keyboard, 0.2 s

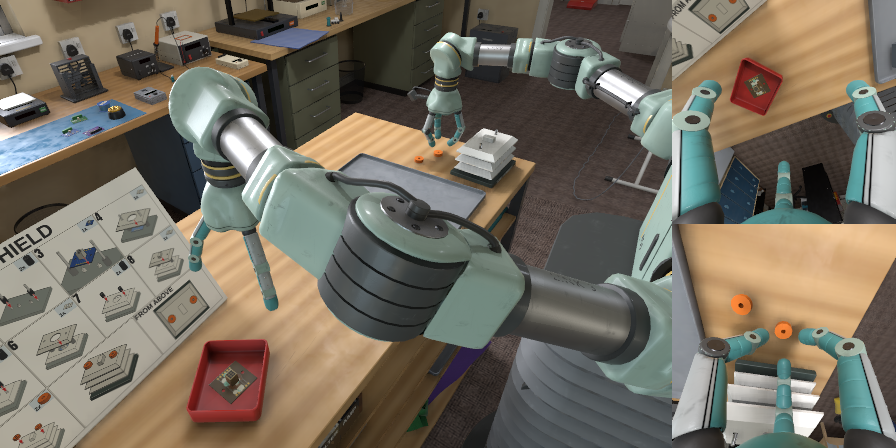R 265 601 1115, 0 100 0, 85 0 52, 40, tips 0 -28 147, 24 14 147, -24 14 147. L -144 434 460, 0 100 0, 54 0 84, 142, tips 0 82 147, 71 -41 147, -71 -41 147. Base. Camera 655, -3 62 78, 100 5 0

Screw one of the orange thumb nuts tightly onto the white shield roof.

R> a1 f4 x1
